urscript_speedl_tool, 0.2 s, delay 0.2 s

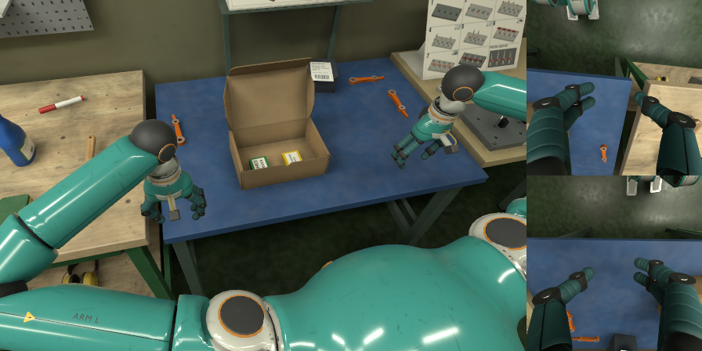R 398 617 562, -2 100 5, -96 0 -29, 56, tips 0 -37 145, 12 36 146, -12 36 146. L -169 616 384, -2 100 5, -96 -1 -28, 56, tips 0 37 145, 12 -36 146, -12 -35 146. Base. Camera 1608, 2 78 63, 100 -3 0

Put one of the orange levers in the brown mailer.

speedl(in_tool([0.000, 0.000, 0.000, 0.00, 0.00, 0.00]), a=5) # right
rq_move(141) # right
set_thumb([0.000, 0.000, 0.000]) # right
set_index([0.000, 0.000, 0.000]) # right
set_middle([0.000, 0.000, 0.000]) # right
speedl(in_tool([0.000, 0.000, 0.000, 0.00, 0.00, 0.00]), a=5) # left
rq_move(143) # left
set_thumb([0.000, 0.000, 0.000]) # left
set_index([0.000, 0.000, 0.000]) # left
set_middle([0.000, 0.000, 0.000]) # left
set_base([0.189, -0.157, 0.17])
